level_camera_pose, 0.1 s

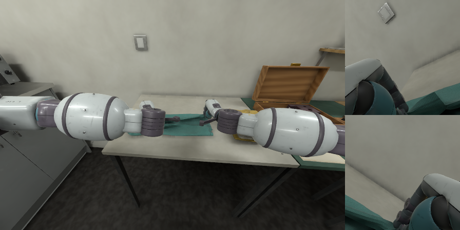R 207 397 573, 3 83 55, 3 -55 83, 0, tips 20 48 154, 31 62 155, 6 63 153. L -130 372 500, -20 87 45, 34 49 -80, 0, tips 19 -49 154, 25 -67 155, 5 -62 154. Base. Head 3 35. Camera 443, 0 57 82, 100 0 0
R552599393503583555503445583000t500500500i500500500m500500500 L468593375480587545534549420000t500500500i500500500m500500500 B500500500 E500500

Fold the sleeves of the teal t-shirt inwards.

R552599393503583556503444583000t505534485i497477490m501491495 Lt506466486i504522490m502510495
